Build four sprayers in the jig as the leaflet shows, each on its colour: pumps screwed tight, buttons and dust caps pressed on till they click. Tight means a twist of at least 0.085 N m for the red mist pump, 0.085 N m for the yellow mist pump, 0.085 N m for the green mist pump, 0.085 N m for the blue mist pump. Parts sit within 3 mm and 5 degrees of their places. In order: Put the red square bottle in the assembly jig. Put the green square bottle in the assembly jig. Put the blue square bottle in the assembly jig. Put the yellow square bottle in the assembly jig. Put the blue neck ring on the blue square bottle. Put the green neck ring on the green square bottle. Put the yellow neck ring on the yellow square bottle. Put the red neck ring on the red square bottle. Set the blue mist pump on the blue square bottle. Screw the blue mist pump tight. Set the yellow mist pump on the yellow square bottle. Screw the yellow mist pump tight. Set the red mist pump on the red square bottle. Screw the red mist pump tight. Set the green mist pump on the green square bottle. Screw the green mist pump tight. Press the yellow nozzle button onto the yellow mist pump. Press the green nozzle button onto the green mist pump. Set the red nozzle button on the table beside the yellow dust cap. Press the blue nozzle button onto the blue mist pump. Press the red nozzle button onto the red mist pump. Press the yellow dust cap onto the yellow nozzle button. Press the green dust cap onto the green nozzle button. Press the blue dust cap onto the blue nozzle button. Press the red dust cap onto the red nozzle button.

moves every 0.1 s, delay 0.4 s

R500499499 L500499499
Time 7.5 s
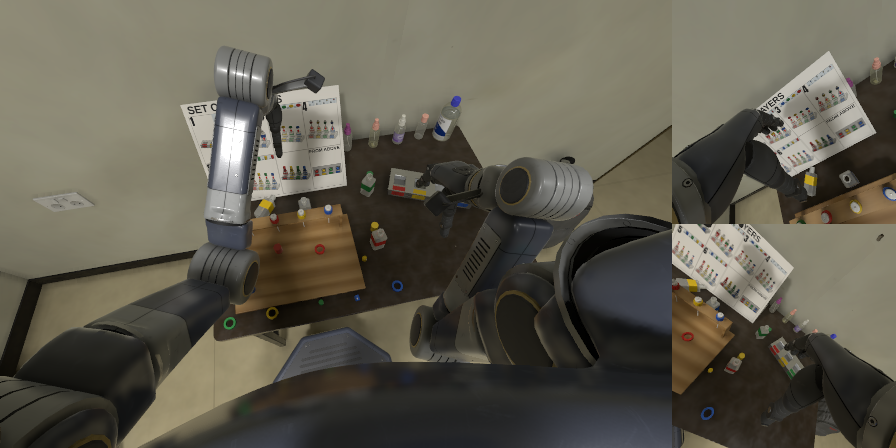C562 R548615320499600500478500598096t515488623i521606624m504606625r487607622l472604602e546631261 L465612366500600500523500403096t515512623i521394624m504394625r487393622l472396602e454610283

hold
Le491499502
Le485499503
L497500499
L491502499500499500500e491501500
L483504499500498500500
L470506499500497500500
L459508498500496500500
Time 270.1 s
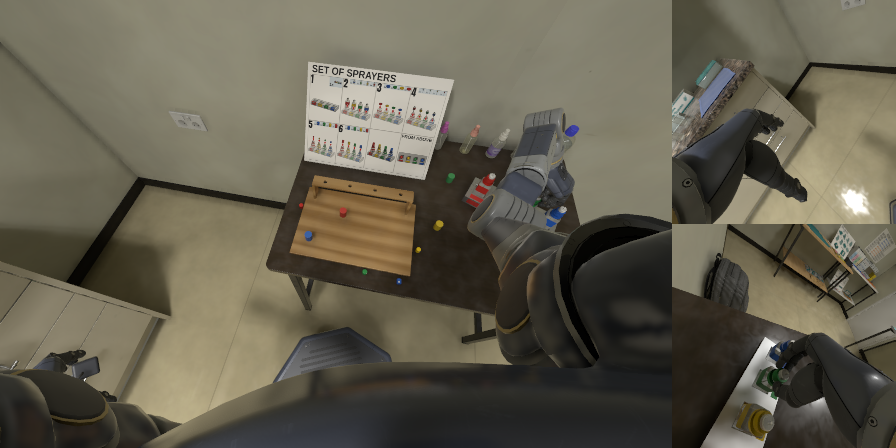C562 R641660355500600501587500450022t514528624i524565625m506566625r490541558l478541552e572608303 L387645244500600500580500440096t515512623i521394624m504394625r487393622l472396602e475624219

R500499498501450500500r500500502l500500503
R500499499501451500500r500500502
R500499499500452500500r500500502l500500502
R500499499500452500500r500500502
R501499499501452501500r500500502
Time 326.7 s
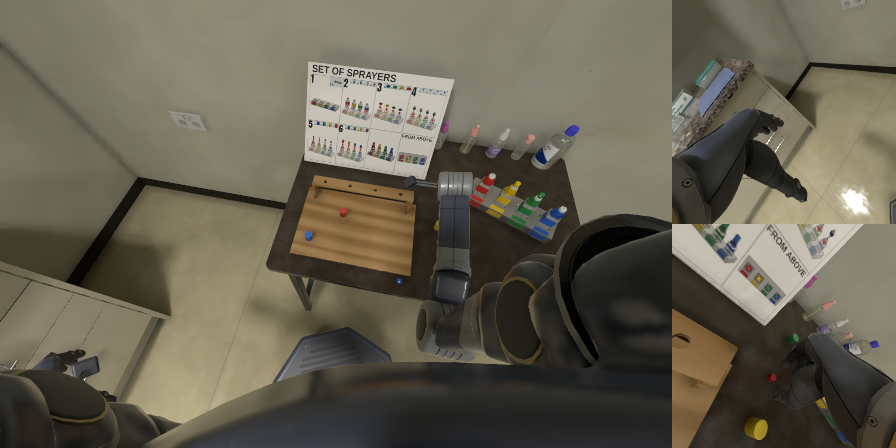C562 R578672361517598497534497594015t515526624i515568625m506544574r490541566l479539560e549631261 L387645245500600500580500440096t515512623i521394624m504394625r487393622l472396602e476624219

R486499472511515502500t500499500i500501500
R486500473510514503500i500501500
R486500473510514504500
R486500472510515505500
R487501471510515505500
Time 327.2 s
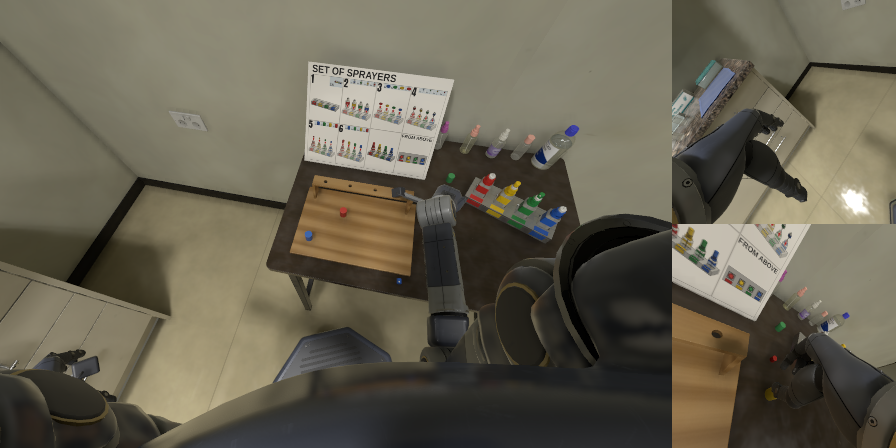C562 R571669347516598512558481579011t515529624i515565625m506544574r490540566l479539560e548630241 L387645245500600500580500440096t515512623i521394624m504394625r487393622l472396602e476624219

R487501472510514505500
R487501472510514506500
R487501473510515506500
R486502473509514506500
R486502473509514507500
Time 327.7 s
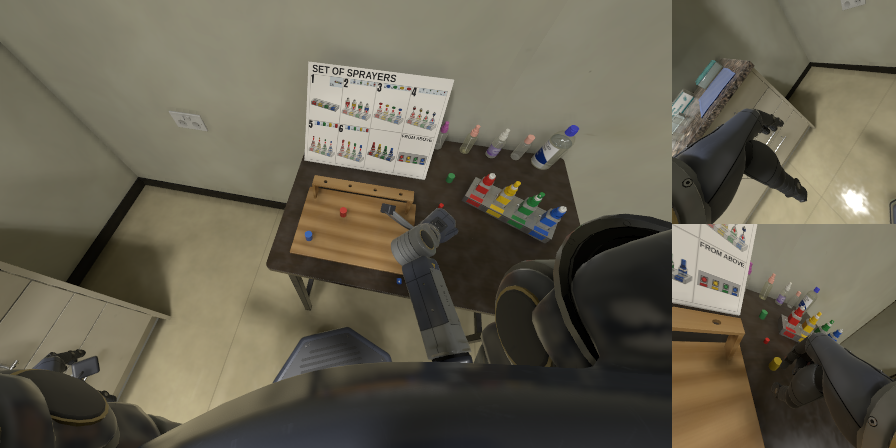C562 R563669332513595527579473556013t515527624i515567625m506544574r490540566l479539560e550625226 L387645245500600500580500440096t515512623i521394624m504394625r487393622l472396602e476624219

R487501473510514508500
R488501473510513508500
R488502472509513508500
R487503472509513509500
R486503472509513509500
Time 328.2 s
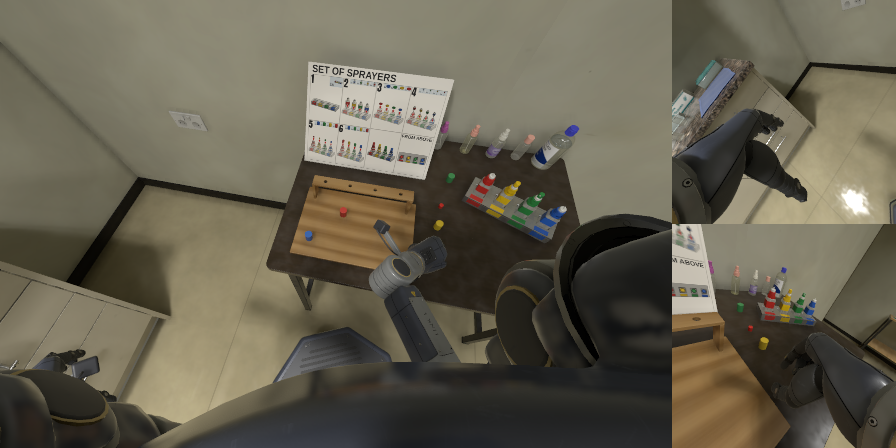C562 R555669318510590542593477527013t515527624i515567625m506544574r490540566l479539560e551620216 L387645245500600500580500440096t515512623i521394624m504394625r487393622l472396602e476624219

R486502473509512509500
R488501474508511509500
R488503476506509508500
R488505479504506506500
R492506487502503503500
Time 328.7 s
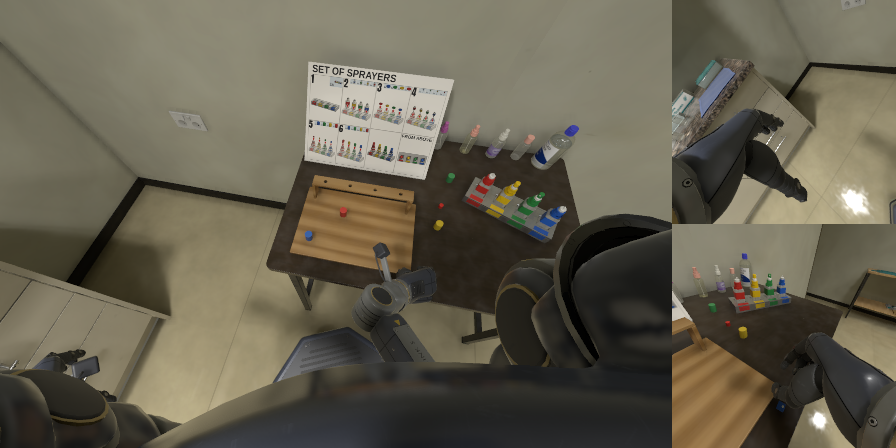C562 R548670303508583555600490501013t515527624i515567625m506544574r490540566l479539560e551614207 L387645245500600500580500440096t515512623i521394624m504394625r487393622l472396602e476624219

R496507497501501501500
R499505502
hold
hold
hold
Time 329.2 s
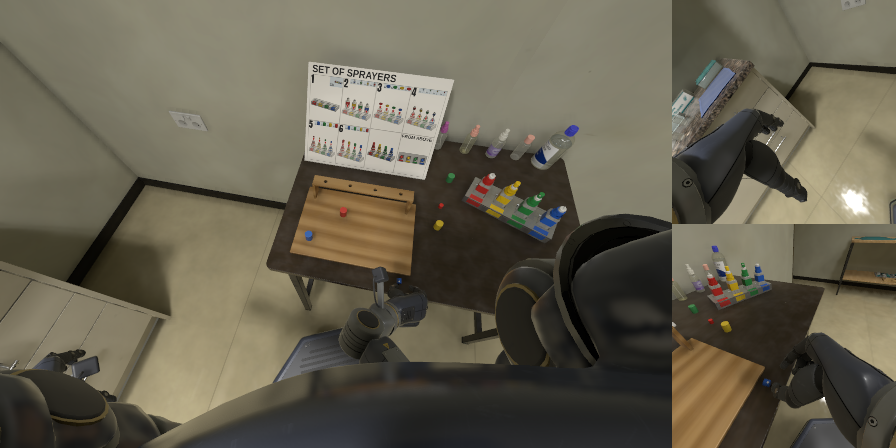C562 R543673294506579561600500490013t515527624i515567625m506544574r490540566l479539560e551610204 L387645245500600500580500440096t515512623i521394624m504394625r487393622l472396602e476624219

hold
R501501500
hold
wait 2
R501504503499500500500
R501509506
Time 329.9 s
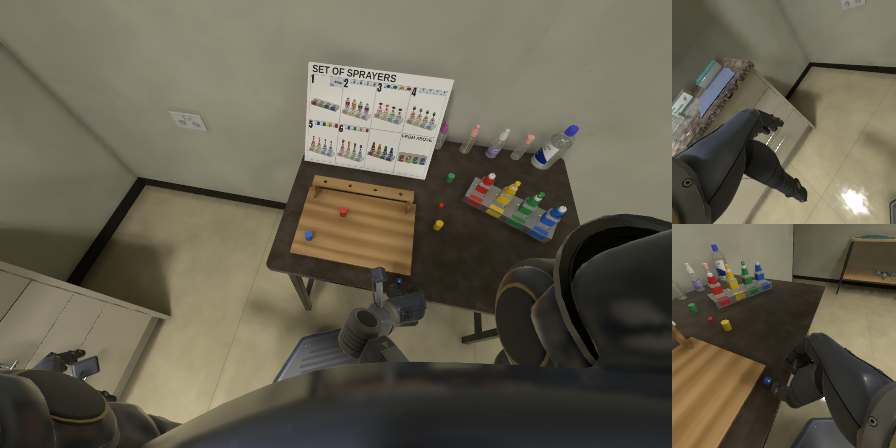C562 R543673295506579561600500490013t515527624i515567625m506544574r490540566l479539560e550611204 L387645245500600500580500440096t515512623i521394624m504394625r487393622l472396602e476624219

R501512508499500500500
R501513509
R501513509499500500500
R501513509
R501510507
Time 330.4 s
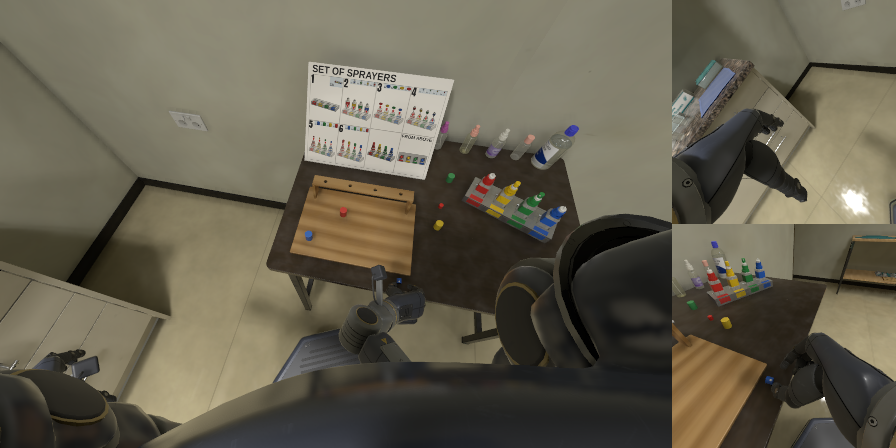C562 R543677297506580560600500490013t515527624i515567625m506544574r490540566l479539560e549613206 L387645245500600500580500440096t515512623i521394624m504394625r487393622l472396602e476624219

R501506504t500504500i500497500
R501503502i500496500
Rt500504500
R501502500499499500500t499504500i500496500
Rt499504500i500496500
